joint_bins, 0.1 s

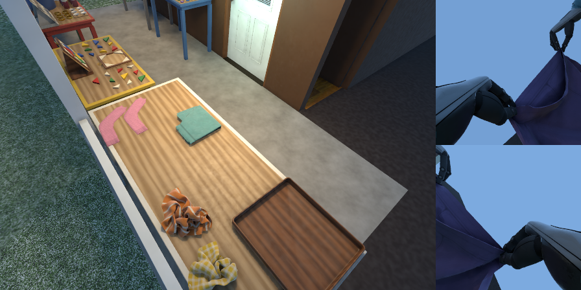R joints 82 51 -56 117 43 -60 48, 550 -162 1432, 61 22 -76, 72 27 64, 0, tips 14 39 125, 22 49 125, 3 48 126. L joints 57 27 -10 111 53 -76 4, 547 168 1431, 54 -36 -76, -63 43 -65, 0, tips 17 -43 123, 21 -56 126, 5 -52 124. Torso joints 501. Base. Camera -191 739 1970, -20 60 -77, 93 36 4

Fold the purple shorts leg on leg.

128 128 128 128 128 127 128 0 128 128 128 128 128 128 128 128 128 128 128 128 128 128 128 128 0 128 128 128 128 128 128 128 128 128 128 153 129 136
